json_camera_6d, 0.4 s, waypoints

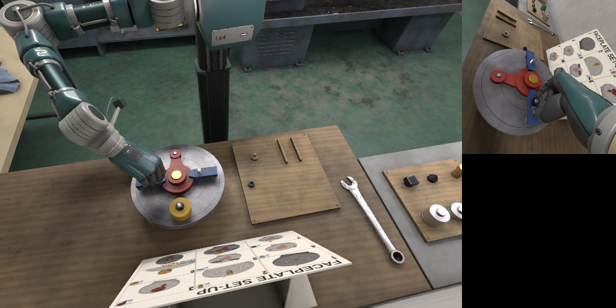R -216 61 717, -2 58 81, 96 24 -14, 14, tips 15 27 124, 15 68 125, 7 43 73, -10 41 65, -22 40 58. Base. Camera 734, 2 -58 -82
{"arm": {"position": [-0.216, 0.061, 0.717], "rotation": [0.273, -0.780, 0.563, 0.962, 0.236, -0.140], "gripper": 0.014, "thumb": [0.015, 0.027, 0.124], "index": [0.015, 0.068, 0.125], "middle": [0.007, 0.043, 0.073], "ring": [-0.010, 0.041, 0.065], "little": [-0.022, 0.040, 0.058]}, "base": [0.000, 0.000, 0.000]}

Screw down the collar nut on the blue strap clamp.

{"arm": {"position": [-0.214, 0.062, 0.718], "rotation": [-0.554, -0.685, 0.473, 0.832, -0.441, 0.336], "gripper": 0.014, "thumb": [0.015, 0.026, 0.124], "index": [0.015, 0.068, 0.125], "middle": [0.007, 0.043, 0.074], "ring": [-0.010, 0.040, 0.066], "little": [-0.021, 0.039, 0.060]}, "base": [0.000, 0.000, 0.000]}
